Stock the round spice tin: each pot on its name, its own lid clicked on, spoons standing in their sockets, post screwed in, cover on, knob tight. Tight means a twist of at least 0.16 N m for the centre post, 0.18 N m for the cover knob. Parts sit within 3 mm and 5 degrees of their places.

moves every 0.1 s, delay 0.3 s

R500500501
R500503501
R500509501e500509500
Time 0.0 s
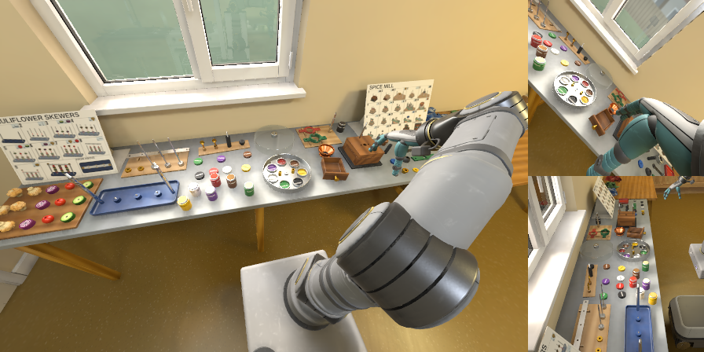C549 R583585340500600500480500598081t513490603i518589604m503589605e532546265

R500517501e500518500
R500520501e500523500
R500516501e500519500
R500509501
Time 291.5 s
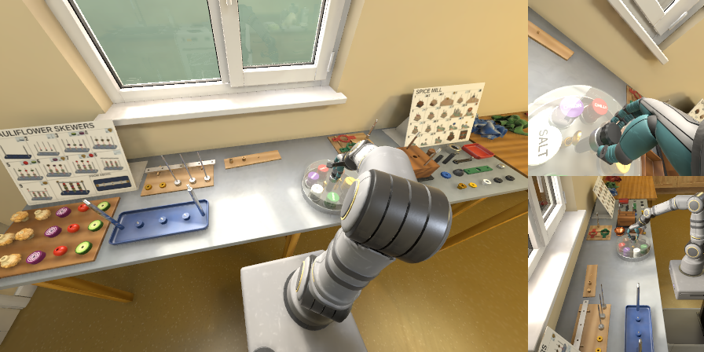C549 R571626364500600498507501600038t513514604i518565605m504564605e538546276

R500499501501430501500
R500500500501430501500
R500501500500430501500
R500501500499430501500
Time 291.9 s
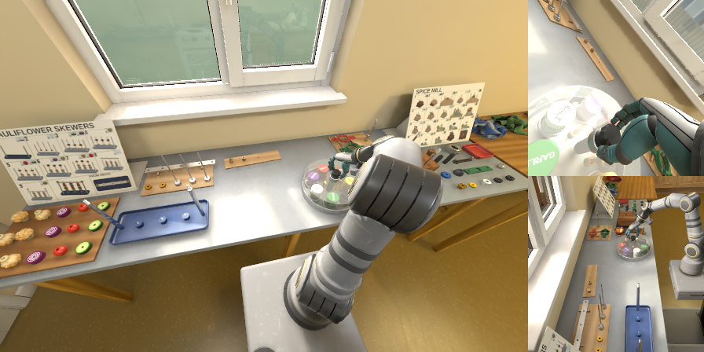C549 R571626365501600500437501578038t513514604i518565605m504564605e546550288

R500501499499430500500
R500501499499431500500
R500501500499443500500
R500501500499465500500
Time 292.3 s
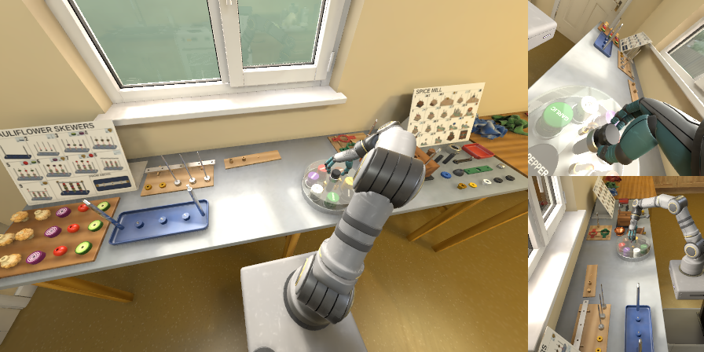C548 R569627368500600501400500497038t513514604i518565605m504564605e553561306

R500500500
hold
hold
R500500501500500500500
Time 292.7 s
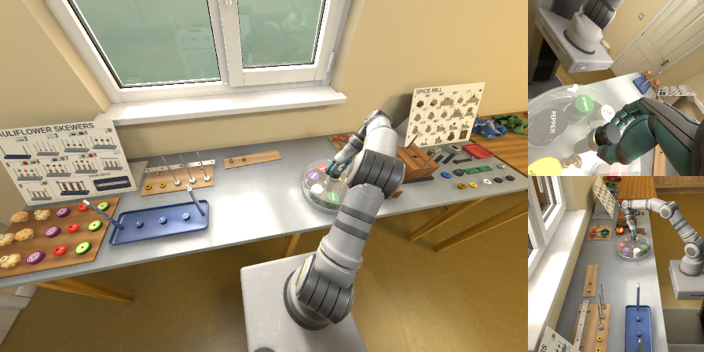C549 R568627364500600500410500456038t513514604i518565605m504564605e555569310

hold
R500500500
Rt500503500i500497500m500497500
Rt500505500i500495500m500495500
Rm500495500
Rt500504500i500495500m500495500
Rt500499500i500498500m500495500
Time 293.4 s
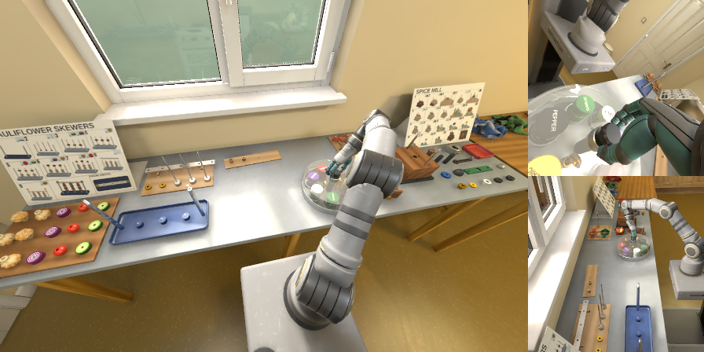C549 R568627364500600500410500456036t513515604i518564605m504563605e555569310

Ri499500500m500495500
Rt500504499i500497499m500499499
Rt500512498i500494499m500499499
Rt501514497i500492498m500498498
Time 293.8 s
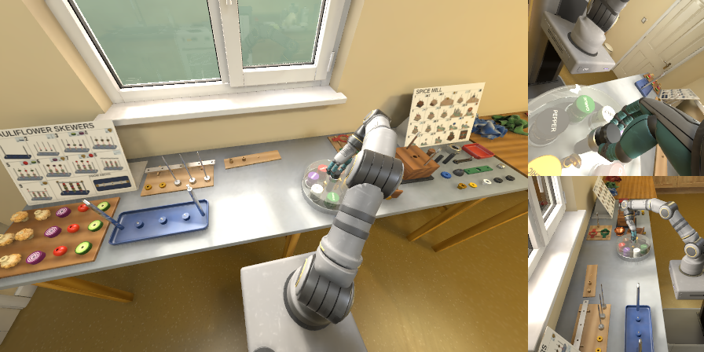C549 R568627364500600500410500456029t513517604i518560605m504558605e555569310

Rm500497499
R500500500500501500500m500496499
R500499500500506500500
R500499500500515500500
R500500500500533500500t501511498
R499500501500551500500
R500499501500563500500
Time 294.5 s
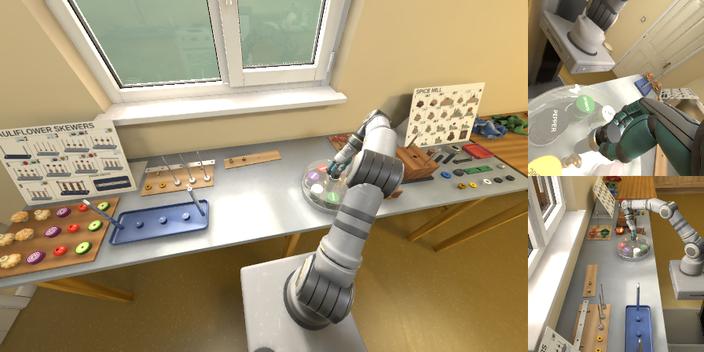C549 R568627364500600500409500459028t513519604i518559605m503558605e555568309

R500499501500568500500t501512498i499492499
R500499500500569500500t501514497i499491498m500496499
R500500500501570500500t501516496i499490498
R500500500501570500500t502517496m500495499
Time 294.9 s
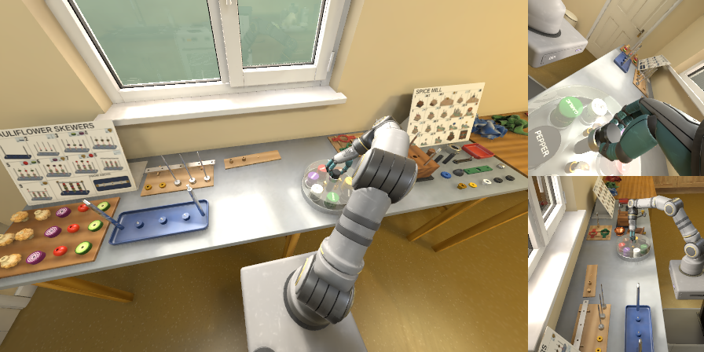C548 R569627368501600500402500518028t513518604i518559605m503558605e552558303

R500500500501569500500
R500500500500564500500
R500500500500559500500
R500500500500553500500
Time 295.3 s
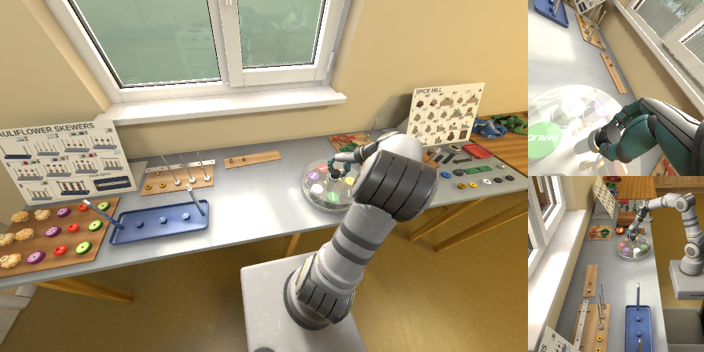C548 R569627368501600500446500584027t512518604i518559605m503557605e542549288

R500500500501546499500
R499500501501540499500
R499500501500536499500
R499500502500537500500
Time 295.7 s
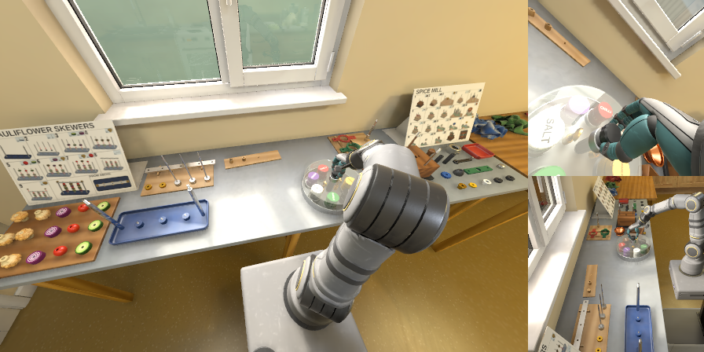C549 R571626364500600499512501599027t512519604i518560605m503558606e537546275

R499500501500540499500
R500500501500543499500
R500500502499548498500i500488497m501493497
R501500502499556498500
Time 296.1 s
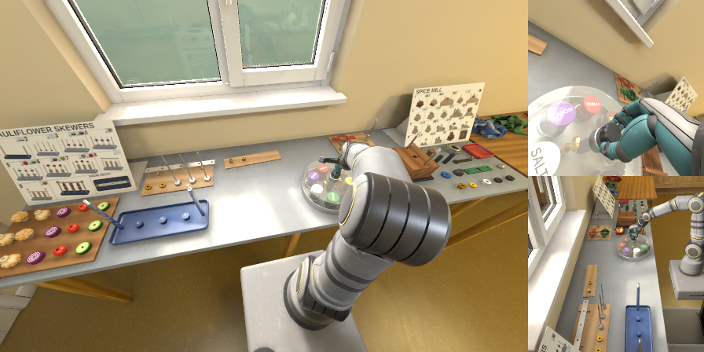C549 R571626364499600500554501584027t512520604i518560605m503558606e536545274

R501500502499564498500
R500500502499568498500
R500500501499570498500
R500500501499570499500
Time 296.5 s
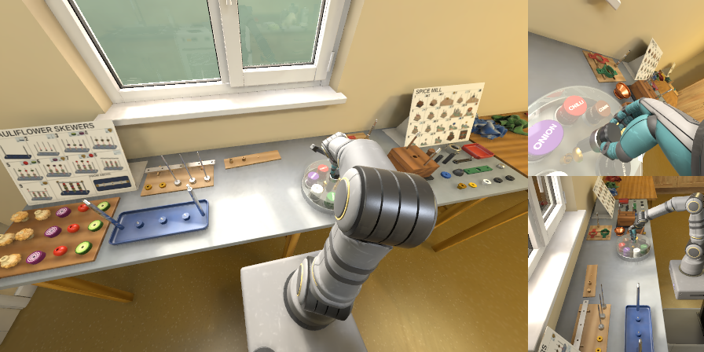C548 R569627368499600500595501530027t512519604i519559605m504558605e534548287

R500500501499570499500
R500500501499570499500e512535551
R500500501498560500500
R500500501498538500500
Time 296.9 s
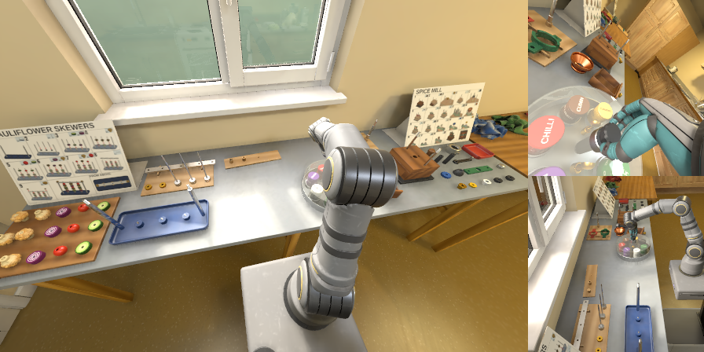C549 R571626364499600501592501460027t512519604i519559605m504558605e537554301

Rt504515496i498489497
hold
hold
hold
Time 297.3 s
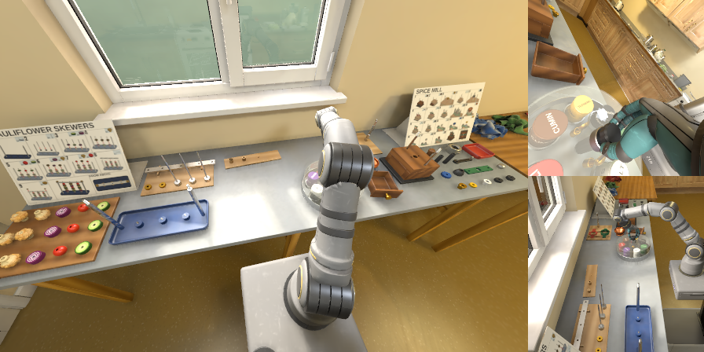C549 R568627364500600500552500415027t512519604i519559605m504558605e537563310

Rt501509498i500494499m500497499
R500499501500499500500t500501500i500499500m500499500
R500499501500492500500t500499500i500501500m500501500
R500499501500482500500t500498500i500501500m500502500
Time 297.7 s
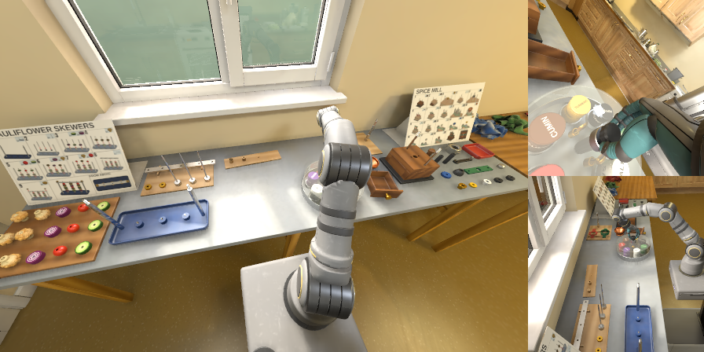C549 R571626364500600500550500413027t514519604i517560605m503558605e540562311

R500499500500463500500t500498500i500502500m500502500
R500499500500445500500t500497500i500502500m500502500
R500499500500433500500t500497500i500503500m501503500
R500499500500428500500i500502500
